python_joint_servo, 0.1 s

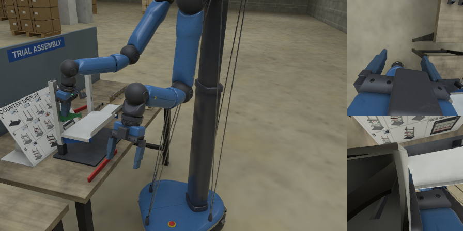R joints -30 34 60 -11 -87 61, 598 39 980, 20 -11 -97, -51 -86 -1, 2. L joints 45 0 112 0 -92 6, 377 513 1007, 24 25 -94, 77 -64 3, 94. Torso joints 831. Base. Camera 437 1292 1537, -25 -87 -42, -97 26 4
right.servo_j([-0.531, 0.585, 1.050, -0.194, -1.521, 1.066])
right.gripper.move(0.002)
left.servo_j([0.780, -0.005, 1.959, -0.008, -1.601, 0.099])
left.gripper.move(0.094)
torso.move(0.831)
base.move(0.000, 0.000, 0.000)

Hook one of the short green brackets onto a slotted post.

right.servo_j([-0.528, 0.591, 1.027, -0.199, -1.501, 1.068])
right.gripper.move(0.000)
left.servo_j([0.776, -0.003, 1.957, -0.010, -1.601, 0.102])
